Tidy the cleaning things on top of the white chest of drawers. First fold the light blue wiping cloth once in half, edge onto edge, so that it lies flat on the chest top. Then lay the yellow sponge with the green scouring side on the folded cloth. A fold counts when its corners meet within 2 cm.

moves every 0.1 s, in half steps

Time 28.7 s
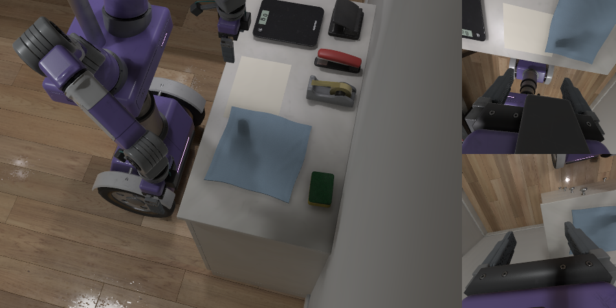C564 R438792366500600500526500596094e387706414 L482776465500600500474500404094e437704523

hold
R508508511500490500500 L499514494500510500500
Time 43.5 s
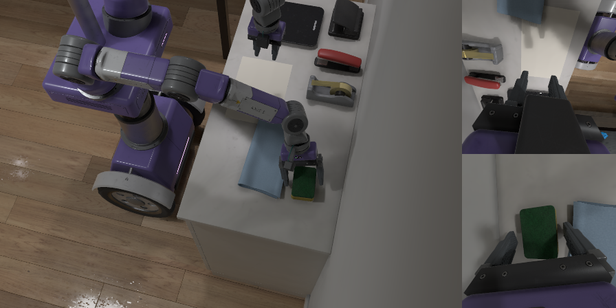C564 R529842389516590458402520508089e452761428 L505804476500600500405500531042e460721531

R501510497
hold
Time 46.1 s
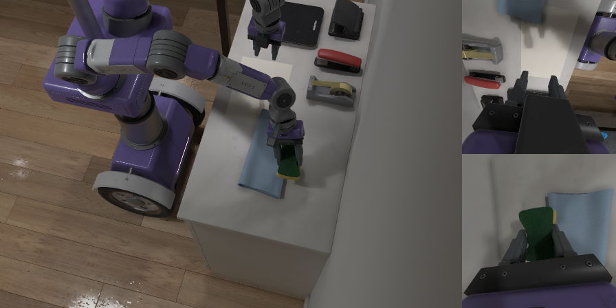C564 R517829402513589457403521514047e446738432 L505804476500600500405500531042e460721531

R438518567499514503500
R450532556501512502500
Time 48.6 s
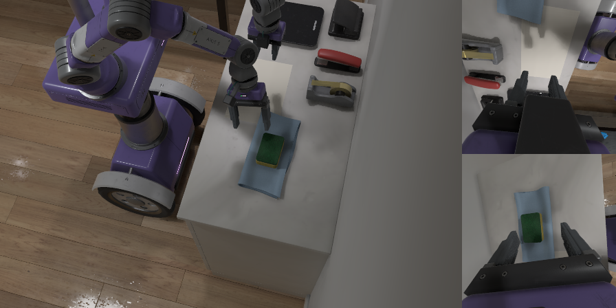C564 R491811421510589456405521522080e428714440 L505804476500600500405500531042e460721531

R454466504
R473482501501502502500
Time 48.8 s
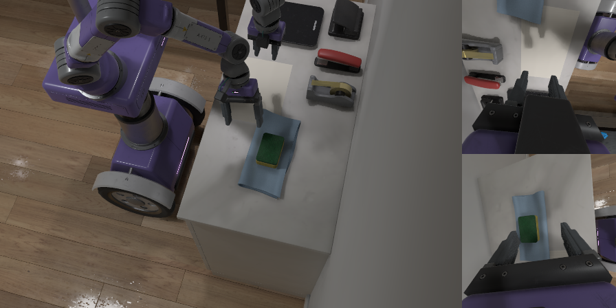C564 R487808422509589456405521522080e423710440 L505804476500600500405500531042e460721531

hold
hold
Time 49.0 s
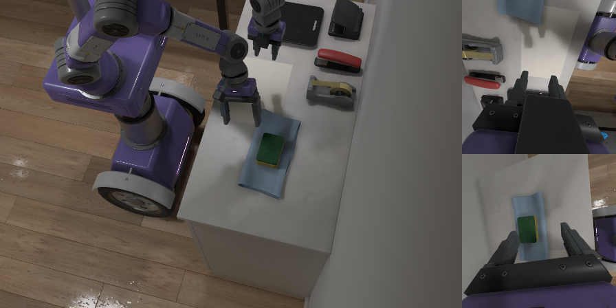C564 R486807422509589456405521523080e422709439 L505804476500600500405500531042e460721531

hold
hold
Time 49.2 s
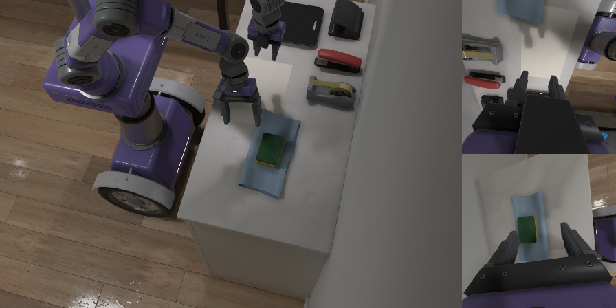C564 R486807422509589456405521523080e422709439 L505804476500600500405500531042e460721531

hold
hold
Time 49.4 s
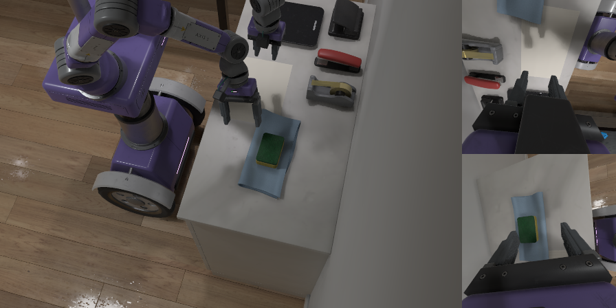C564 R486807422509589456405520523080e422709439 L505804476500600500405500531042e460721531

hold
hold
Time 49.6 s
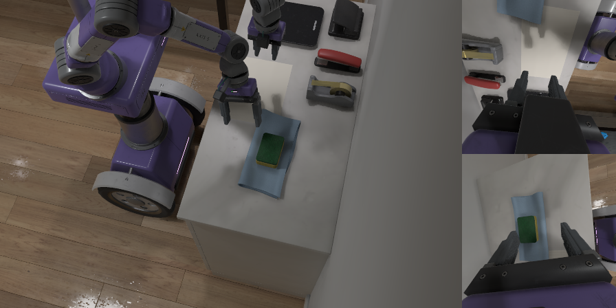C564 R486807422509589456405520523080e422709439 L505804476500600500405500531042e460721531

hold
hold
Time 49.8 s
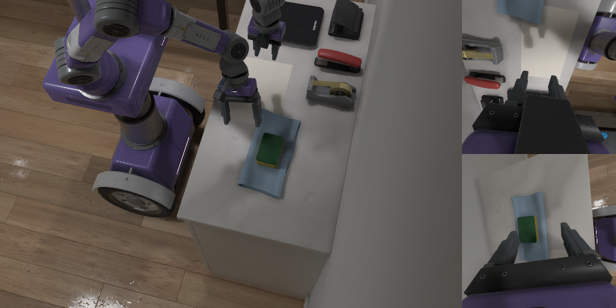C564 R486807422509589456405520523080e422709439 L505804476500600500405500531042e460721531

done
